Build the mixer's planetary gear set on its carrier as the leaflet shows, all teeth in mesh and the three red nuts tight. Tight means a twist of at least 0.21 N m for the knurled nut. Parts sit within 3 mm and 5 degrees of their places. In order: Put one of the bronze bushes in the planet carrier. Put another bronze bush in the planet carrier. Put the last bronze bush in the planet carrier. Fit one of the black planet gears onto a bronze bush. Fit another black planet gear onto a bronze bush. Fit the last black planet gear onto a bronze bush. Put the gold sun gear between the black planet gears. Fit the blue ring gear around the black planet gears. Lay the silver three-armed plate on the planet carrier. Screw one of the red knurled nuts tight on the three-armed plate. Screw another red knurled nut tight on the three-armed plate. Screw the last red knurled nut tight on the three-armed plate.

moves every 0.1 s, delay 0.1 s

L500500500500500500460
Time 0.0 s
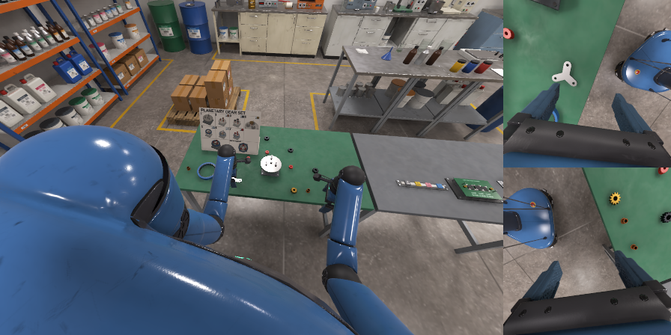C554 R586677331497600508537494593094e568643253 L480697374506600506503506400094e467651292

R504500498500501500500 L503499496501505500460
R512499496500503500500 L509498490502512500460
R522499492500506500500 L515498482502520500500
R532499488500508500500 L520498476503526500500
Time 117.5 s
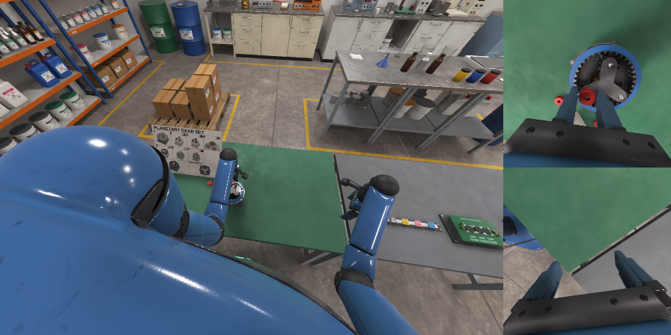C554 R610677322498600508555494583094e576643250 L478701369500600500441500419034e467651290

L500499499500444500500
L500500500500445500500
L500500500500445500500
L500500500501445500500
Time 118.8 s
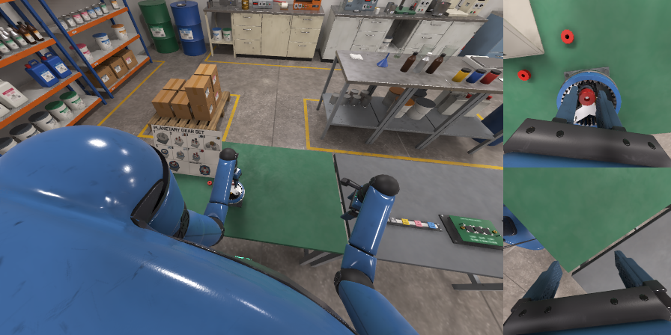C554 R610677322498600508555494583094e576643250 L478701369500600500590500457034e467651290

hold
L500499500
hold
L500499500500500500495
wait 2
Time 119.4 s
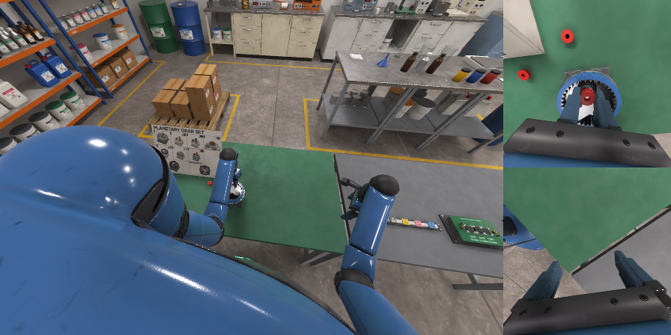C554 R610677322498600508555494583094e576643250 L478701369500600500590500457026e467651290

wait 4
L500498500500524500500
L500498500500547500500
L500498500500554500500
L500498500500555500500
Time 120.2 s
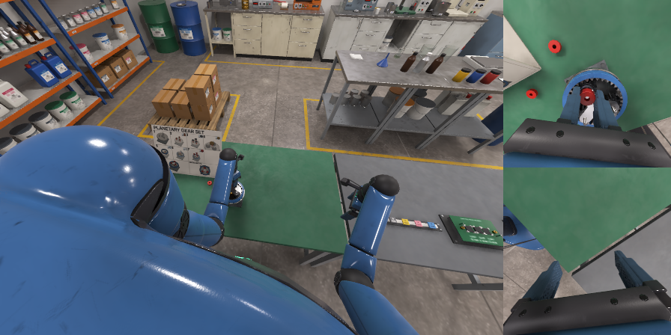C554 R610677322498600508555494583094e576643250 L478701368500600500562500422026e467651290

L500498500500555500500
L500498500500555500500
L500498500500555500500
L500498500500556500500
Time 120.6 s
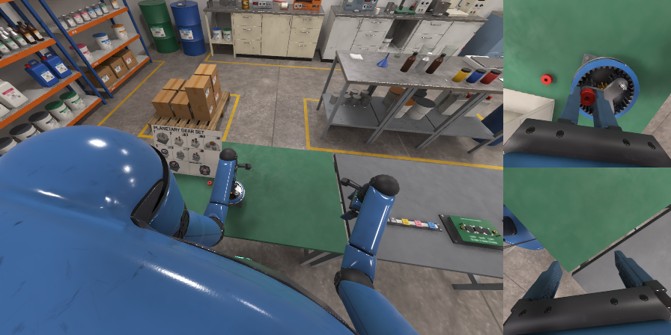C554 R610677322498600508555494583094e576643250 L478701369500600500484500401026e467651289

L500498500500556500500
L500498500500555500500
L500498500500555500500
L500498500500555500500
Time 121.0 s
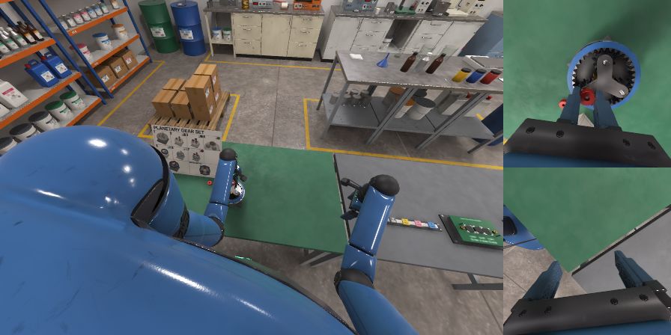C554 R610677322498600508555494583094e576643250 L478701369500600500416500446026e467651289

L500498500500555500500
L500498500500555500500
L500498500500556500500
L500498500500555500500
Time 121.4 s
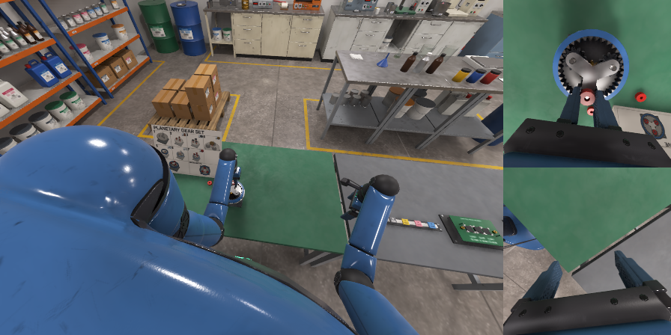C554 R610677322498600508555494583094e576643250 L478701369500600500404500526026e467651290

L500498500500555500500
L500498500500555500500
L500498500500555500500
L500498500500556500500
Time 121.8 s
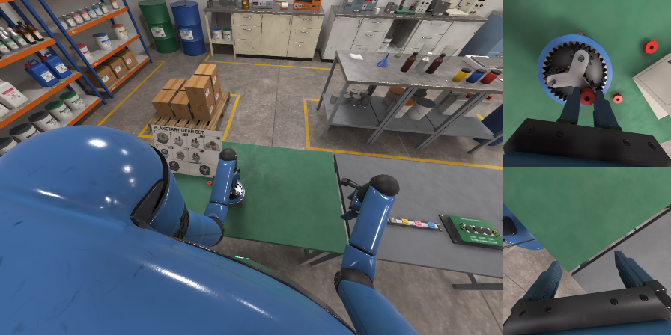C554 R610677322498600508555494583094e576643250 L478701369500600500455500589026e467651290

L500498500500556500500
L500498500500555500500
L500498500500555500500
L500498500500555500500
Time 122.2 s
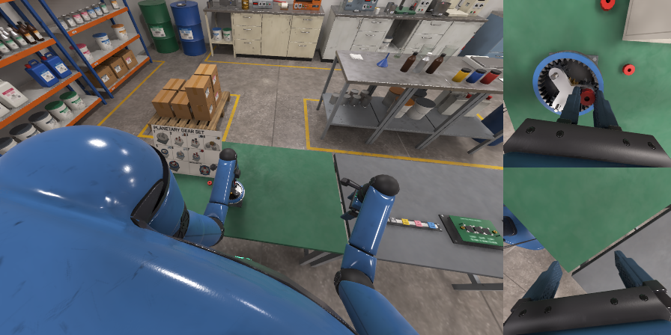C554 R610677322498600508555494583094e576643250 L478702369500600500536500593026e467651290

L500498500500555500500
L500498500500554500500
L500497500500544500500
L500497500500531500515
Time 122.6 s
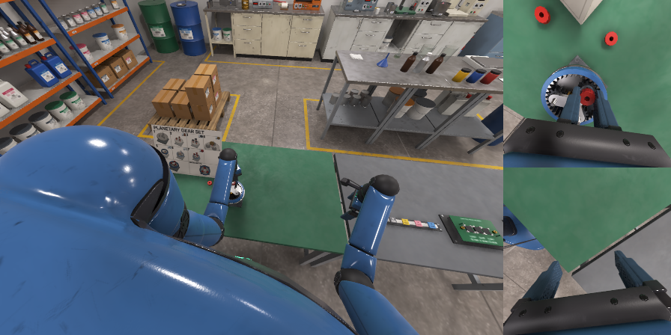C554 R610677322498600508555494583094e576643250 L478702369500600500592500538026e467651290

L500497500500517500508
hold
hold
L500501499
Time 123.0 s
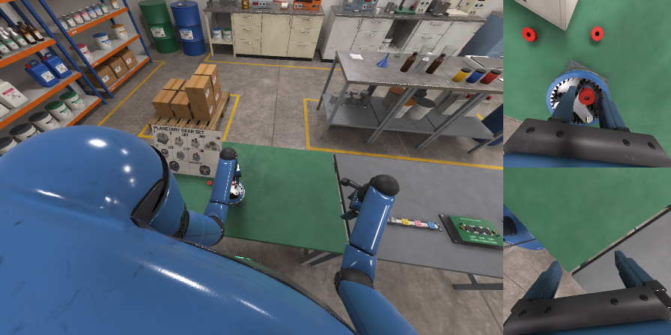C554 R610677322498600508555494583094e576643250 L478701369500600500598500518041e467651290

hold
L500500500500496500500
L500500500500477500500
L500500499500456500500
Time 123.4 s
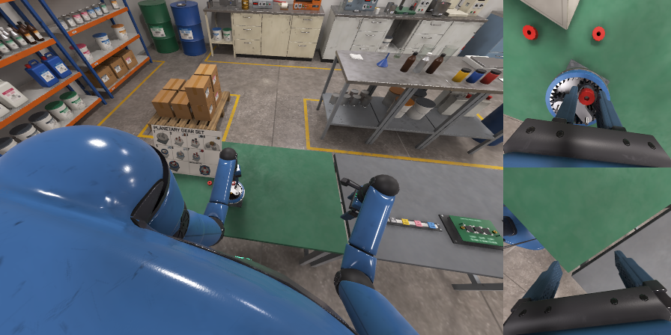C554 R610677322498600508555494583094e576643250 L478701369500600500597500525034e467651290

L500500499500447500500
L500499500500445500500
L500499500500445500500
L500500500500445500500
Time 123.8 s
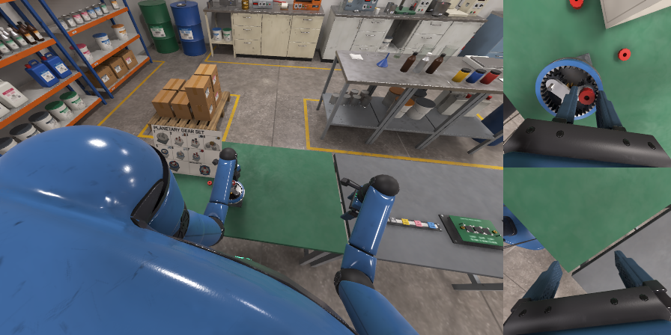C554 R610677322498600508555494583094e576643250 L478701369500600500550500586034e467651290

L499500500500444500500
L499500500500445500500
L500500499500445500500
L500500499500445500500
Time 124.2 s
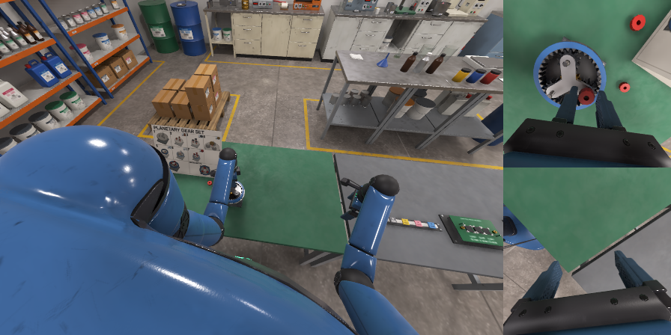C554 R610677322498600508555494583094e576643250 L478701369500600500470500595034e467651290

L500499500500445500500
L500499500500445500500
L500499500500445500500
L500500500500444500500
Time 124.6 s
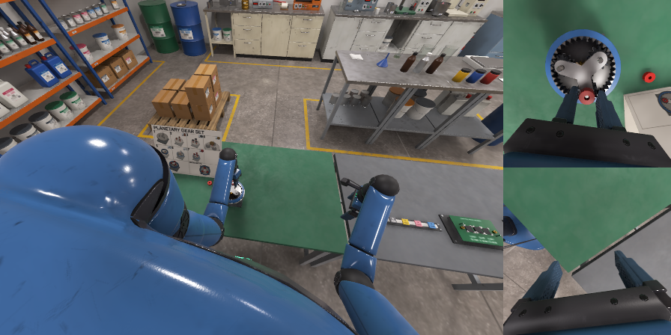C554 R610677322498600508555494583094e576643250 L478701369500600500409500541034e467651290

L500500500500445500500
L500500500500445500500
L500500500500445500500
L500499500500445500500
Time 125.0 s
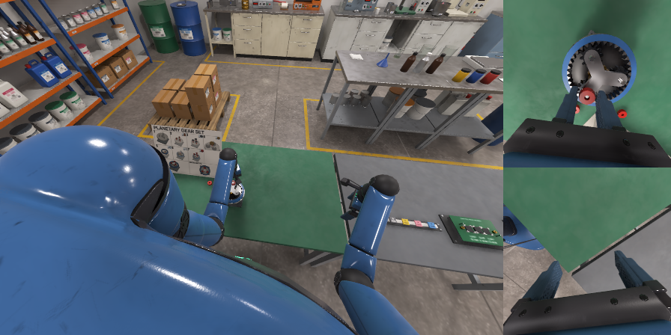C554 R610677322498600508555494583094e576643250 L478701369500600500413500450034e467651290

L500499500500445500500
L500500500500445500500
L500500499500445500500
L500500500500445500500
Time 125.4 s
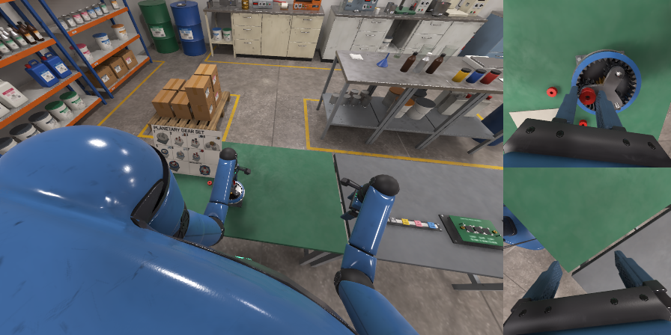C554 R610677322498600508555494583094e576643250 L478701369500600500469500405034e467651290

L500500500500445500500
L500499500500445500500
L500499499500445500500
L500500499500447500500
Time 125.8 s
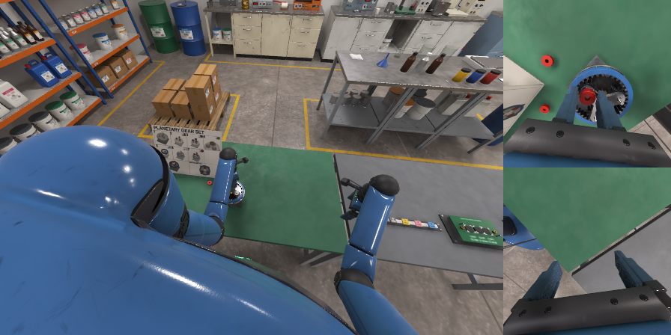C554 R610677322498600508555494583094e576643250 L478701369500600499550500413034e467651290

L500500500500456500500
L500500500500468500500
L500500500500483500500
hold
